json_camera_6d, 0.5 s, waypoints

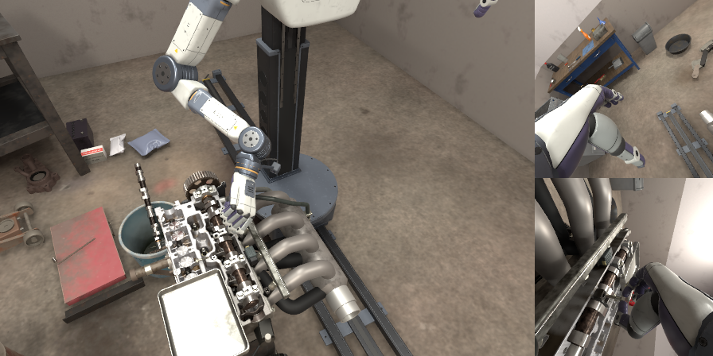R -108 121 849, -66 68 30, 41 67 -62, 1, tips 17 34 107, 18 57 108, 7 44 71, -10 41 62, -22 40 57. L 366 -229 500, 1 68 74, -44 -66 61, 96, tips 15 12 123, 21 -106 124, 4 -106 125, -13 -107 122, -28 -104 102. Base. Camera 1474, -1 -68 -74
{"right": {"position": [-0.108, 0.121, 0.849], "rotation": [0.625, 0.289, 0.725, 0.410, 0.669, -0.620], "gripper": 0.001, "thumb": [0.017, 0.034, 0.107], "index": [0.018, 0.057, 0.108], "middle": [0.007, 0.044, 0.071], "ring": [-0.010, 0.041, 0.062], "little": [-0.022, 0.040, 0.057]}, "left": {"position": [0.366, -0.229, 0.500], "rotation": [-0.898, 0.328, -0.292, -0.440, -0.659, 0.610], "gripper": 0.096, "thumb": [0.015, 0.012, 0.123], "index": [0.021, -0.106, 0.124], "middle": [0.004, -0.106, 0.125], "ring": [-0.013, -0.107, 0.122], "little": [-0.028, -0.104, 0.102]}, "base": [0.000, 0.000, 0.000]}

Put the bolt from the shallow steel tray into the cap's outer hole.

{"right": {"position": [-0.109, 0.126, 0.854], "rotation": [0.625, 0.289, 0.725, 0.410, 0.668, -0.620], "gripper": 0.000, "thumb": [0.018, 0.036, 0.106], "index": [0.018, 0.056, 0.108], "middle": [0.007, 0.044, 0.071], "ring": [-0.010, 0.041, 0.063], "little": [-0.021, 0.040, 0.057]}, "left": {"position": [0.366, -0.229, 0.500], "rotation": [-0.898, 0.328, -0.292, -0.440, -0.659, 0.610], "gripper": 0.096, "thumb": [0.015, 0.012, 0.123], "index": [0.021, -0.106, 0.124], "middle": [0.004, -0.106, 0.125], "ring": [-0.013, -0.107, 0.122], "little": [-0.028, -0.104, 0.102]}, "base": [0.000, 0.000, 0.000]}
